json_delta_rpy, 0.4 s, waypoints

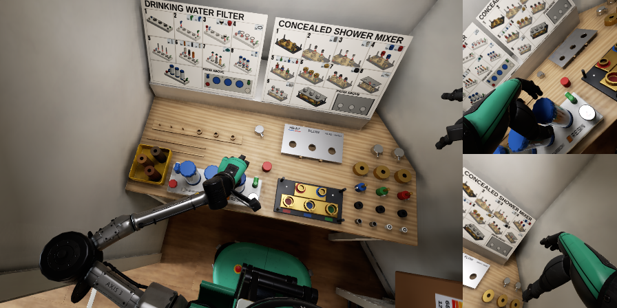R 585 -208 466, 21 0 -98, 98 0 21, 96, tips 15 -12 123, 21 106 124, 4 106 125, -13 107 122, -28 104 102. L 405 232 174, 0 -1 -100, -99 17 0, 67, tips 15 -6 124, 24 -88 125, 7 -88 126, -10 -40 66, -21 -39 59. Base. Camera 204 191 1023, 30 9 -95, 25 -97 -1

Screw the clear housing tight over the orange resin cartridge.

{"right": {"position": {"x": 0.6, "y": 0.1, "z": 0.0}}, "left": {"position": {"x": 1.6, "y": 0.4, "z": -0.4}, "rotation": {"roll": 0.4, "pitch": 0.2, "yaw": 51.7}, "grip": 0.69, "thumb": {"thumb_x": 0.0, "thumb_y": -0.3, "thumb_z": 0.0}, "index": {"index_x": 0.1, "index_y": 0.0, "index_z": 0.0}, "middle": {"middle_x": 0.0, "middle_y": -0.1, "middle_z": -0.1}, "ring": {"ring_x": 0.0, "ring_y": 0.1, "ring_z": 0.0}, "little": {"little_x": 0.2, "little_y": -0.1, "little_z": -0.2}}, "base": {"forward": -0.1, "left": 0.0, "turn_left": 0.0}}
